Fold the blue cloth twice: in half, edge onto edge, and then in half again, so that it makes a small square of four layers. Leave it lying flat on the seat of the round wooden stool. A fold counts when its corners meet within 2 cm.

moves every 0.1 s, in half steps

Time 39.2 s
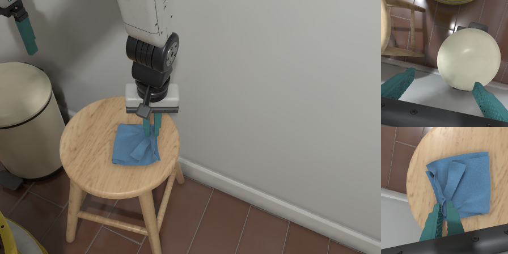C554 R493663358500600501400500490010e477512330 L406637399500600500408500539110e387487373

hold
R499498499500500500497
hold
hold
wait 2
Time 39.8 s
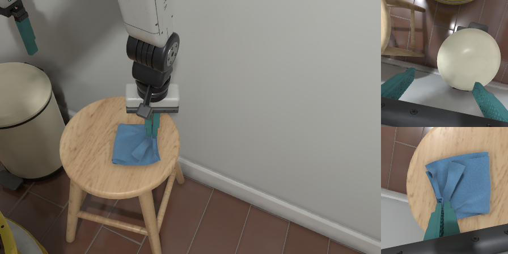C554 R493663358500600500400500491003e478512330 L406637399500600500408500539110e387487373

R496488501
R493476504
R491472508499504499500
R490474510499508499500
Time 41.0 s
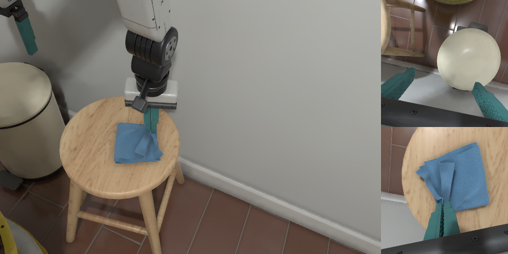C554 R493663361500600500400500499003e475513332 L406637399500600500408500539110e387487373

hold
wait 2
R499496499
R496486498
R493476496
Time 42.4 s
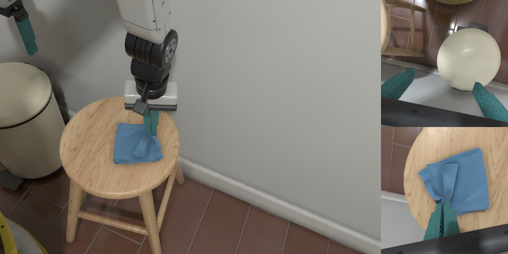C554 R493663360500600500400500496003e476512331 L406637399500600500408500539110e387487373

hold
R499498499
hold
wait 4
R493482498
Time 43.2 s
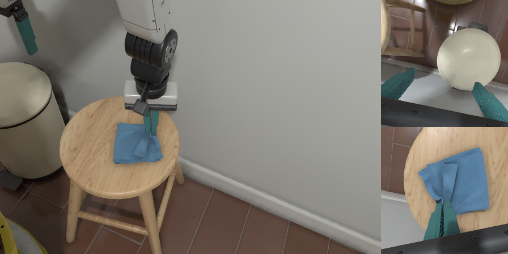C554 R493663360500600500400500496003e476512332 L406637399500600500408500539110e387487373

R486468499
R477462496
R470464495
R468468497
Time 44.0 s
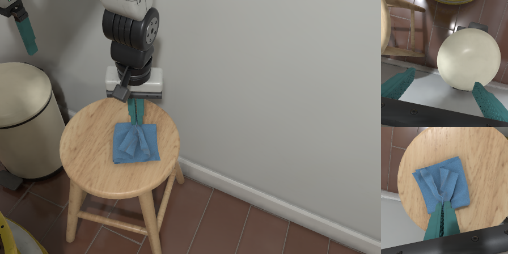C554 R485653359500600500400500495003e472500336 L406637399500600500408500539110e387487373

hold
hold
R511506500
R524516502
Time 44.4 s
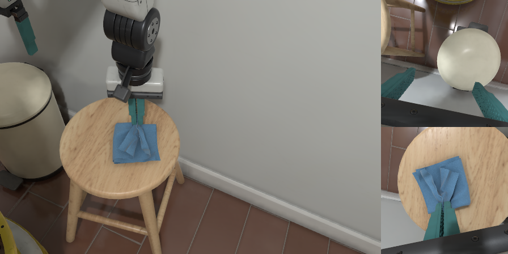C554 R486653359500600500400500495003e472501335 L406637399500600500408500539110e387487373

R527526502
R523530504
R520532504
R513532502500498500523
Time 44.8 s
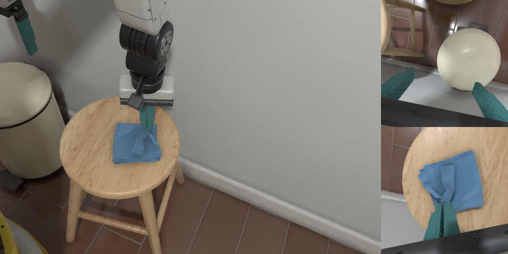C554 R491660360500600500400500496003e475509333 L406637399500600500408500539110e387487373

R506518500
R500504500501500499500
hold
R499498499
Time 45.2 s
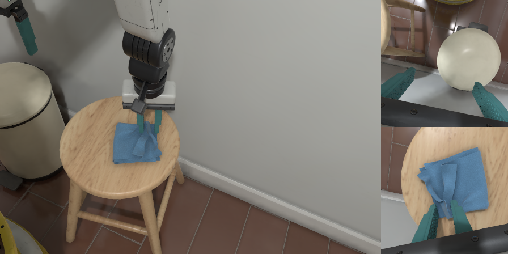C554 R492663360500600500400500495026e476512332 L406637399500600500408500539110e387487373

hold
hold
hold
hold
R500476500
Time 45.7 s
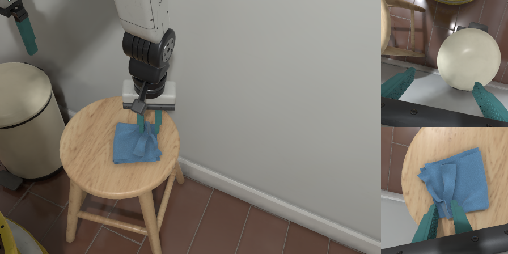C554 R492663360500600500400500495026e476512332 L406637399500600500408500539110e387487373

R500456497
R503456486
R510472469
R517490457
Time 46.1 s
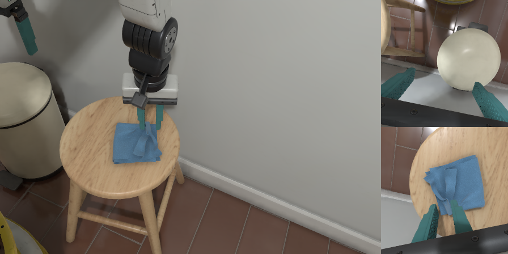C554 R493655357500600500400500495026e477504331 L406637399500600500408500539110e387487373

R517500454
R510504469
hold
hold
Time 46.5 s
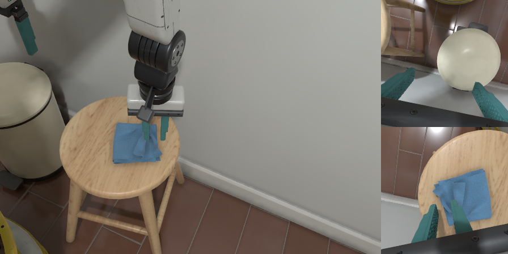C554 R496656351500600500400500495026e481503328 L406637399500600500408500539110e387487373

hold
R500504494500486500494
R500512489500472500500
R500518489500468500500
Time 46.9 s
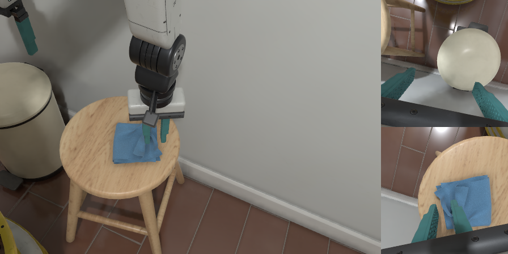C554 R496658349500600500402500482026e482505327 L406637399500600500408500539110e387487373

R500520494500468500500
R500518497500470500500
R499518499500474500500
R499518499501486499500
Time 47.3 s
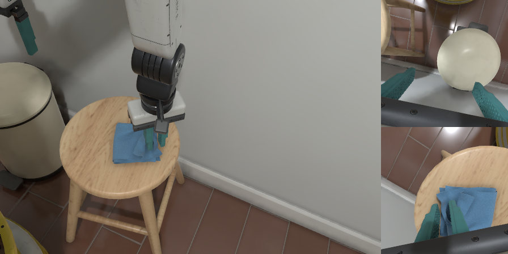C554 R496662349500600500408500462020e483509325 L406637399500600500408500539110e387487373

R499516499501496499500
R499510501
hold
hold
R499496499500500500492
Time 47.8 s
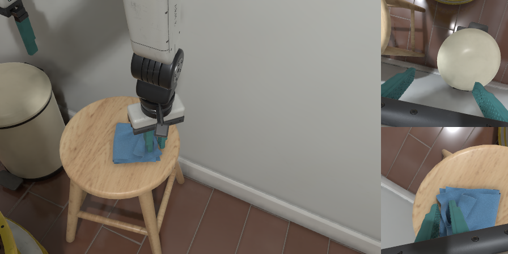C554 R496664349500600500408500461020e483512325 L406637399500600500408500539110e387487373

hold
R499498499
hold
hold
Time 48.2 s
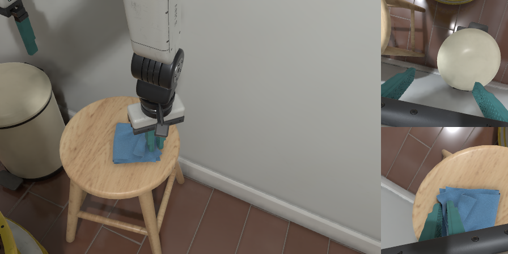C554 R496664349500600500408500461012e483512325 L406637399500600500408500539110e387487373

R499498499500500500495
hold
R500498500500500500497
hold
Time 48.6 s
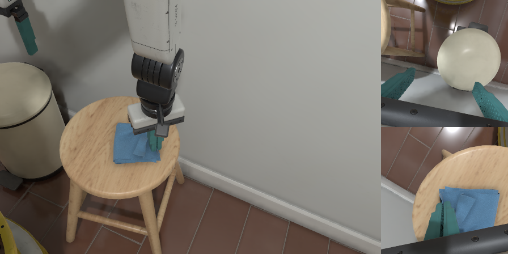C554 R496664349500600500408500461002e483512325 L406637399500600500408500539110e387487373

hold
hold
hold
R492484497
R486468494
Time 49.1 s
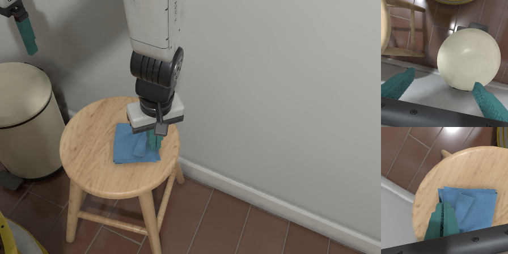C554 R495662348500600501408500461002e483511325 L406637399500600500408500539110e387487373

R481462491499508499500
R476466486500516500500
R488488487500516500500
R505514490500512500500
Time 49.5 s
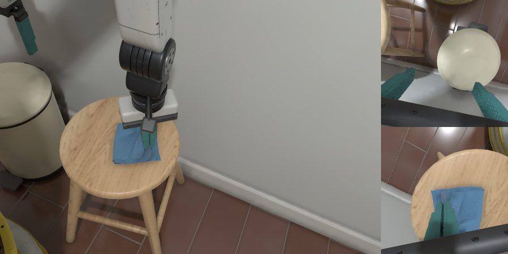C554 R492657346500600500405500469002e481504327 L406637399500600500408500539110e387487373

R516532496500508500500
R518534499
R511522500
hold
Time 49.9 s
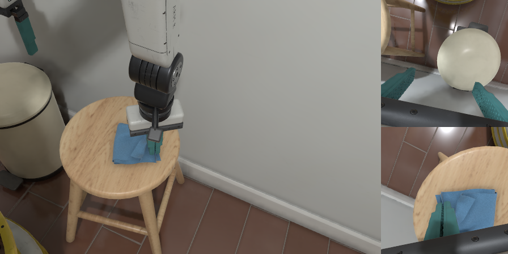C554 R496664346500600500404500473002e483511325 L406637399500600500408500539110e387487373

hold
hold
hold
R500498500500500500514
hold
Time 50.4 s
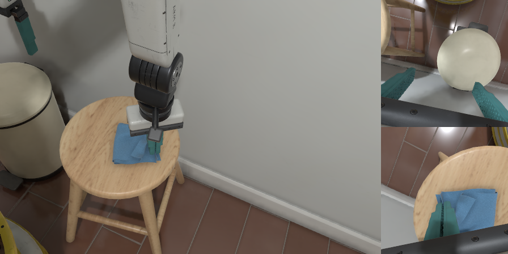C554 R496664346500600500404500472002e483511325 L406637399500600500408500539110e387487373

hold
hold
hold
hold
R497488500500502500500
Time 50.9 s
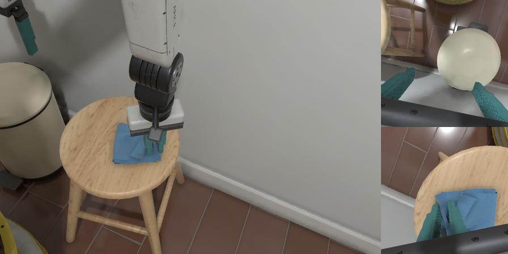C554 R496664346500600500404500472016e483511325 L406637399500600500408500539110e387487373

R497470500500506500500
R494458497500514500514
R485460492500526500500
R475472491500534500528
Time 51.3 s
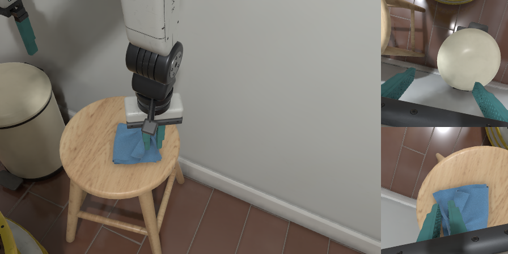C554 R495658346500600500402500480016e482503326 L406637399500600500408500539110e387487373

R469484490500538500500
R469494488500536500519
R469502488500532500500
R478506491500524500500
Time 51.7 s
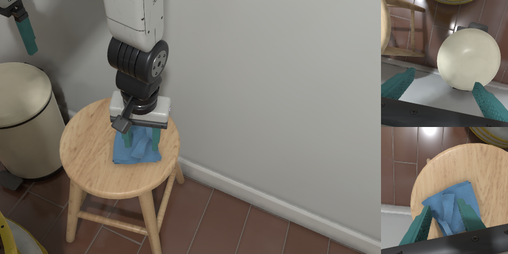C554 R488655343500600501401500510050e478500330 L406637399500600500408500539110e387487373

R487502495500512500500
hold
R500498500
hold
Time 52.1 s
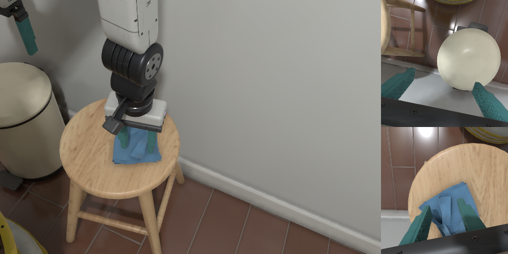C554 R487656343500600500401500516050e477501331 L406637399500600500408500539110e387487373

R501508499500504500500
R504526499500512500500
R506536500500512500500
R501536501
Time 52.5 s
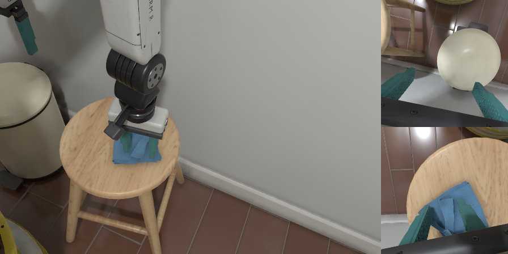C554 R488662343500600500402500522050e478506330 L406637399500600500408500539110e387487373

R504524499
R512508495
R513500496
R507498499
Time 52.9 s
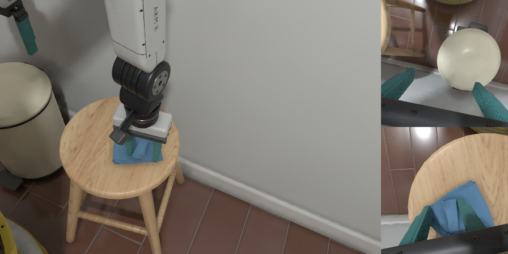C554 R490664342500600500403500522050e479509329 L406637399500600500408500539110e387487373

hold
R499498499
R499498499500500500492
hold
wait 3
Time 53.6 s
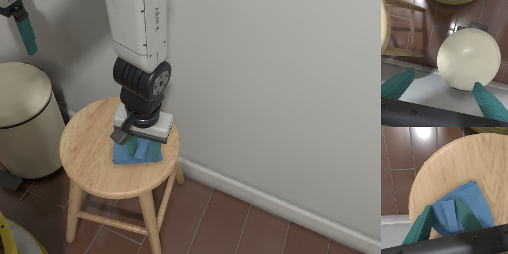C554 R490664342500600500403500522042e479510329 L406637399500600500408500539110e387487373

R499498499499500499492
hold
R497498500500500500492
hold
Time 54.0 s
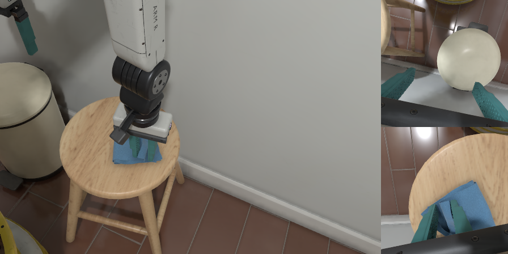C554 R490664342500600500402500522026e479510329 L406637399500600500408500539110e387487373

R499498499500500500492
hold
R500498500501500499492
hold
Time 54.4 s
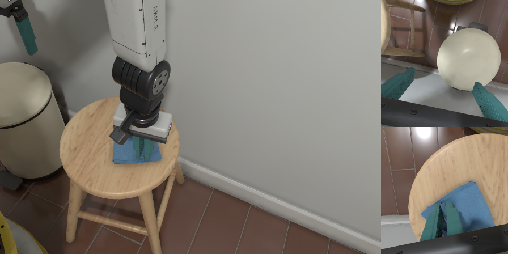C554 R490664342500600500402500522009e479509329 L406637399500600500408500539110e387487373

R499498499500500500497
hold
R499498499500500500497
hold
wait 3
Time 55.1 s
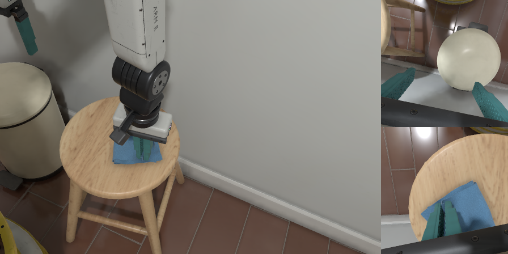C554 R490664342500600500402500522006e479509329 L406637399500600500408500539110e387487373

R500486500500494500500
R501476501500484500500
R506482500500478500500
R508496500500476500500
